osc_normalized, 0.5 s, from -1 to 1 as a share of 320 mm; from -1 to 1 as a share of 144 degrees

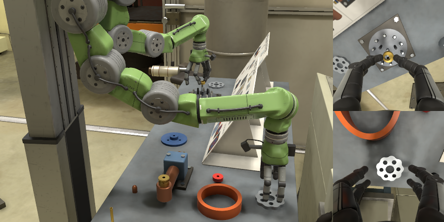R 582 -200 56, 0 0 -100, 5 100 0, 90, tips 18 -53 146, 18 53 147, -18 53 147, -18 -53 147. L 356 546 104, 0 0 -100, -64 -77 0, 21, tips 18 17 147, 18 -19 146, -18 -59 147, -18 59 146. Base. Camera 399 -1121 699, -11 91 -41, 99 11 -2

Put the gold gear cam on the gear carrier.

[0.000, 0.000, 0.000, 0.000, 0.000, 0.000, -0.44, 0.000, 0.000, 0.000, 0.000, 0.000, 0.000, 0.000, 0.000, 0.000, 0.000, 0.000, 0.000, 0.000, -0.004, -0.017, 0.000, 0.000, 0.000, 0.91, 0.000, 0.000, 0.000, 0.000, 0.000, 0.000, 0.000, 0.000, 0.000, 0.000, 0.000, 0.000, 0.000, 0.000, 0.000]
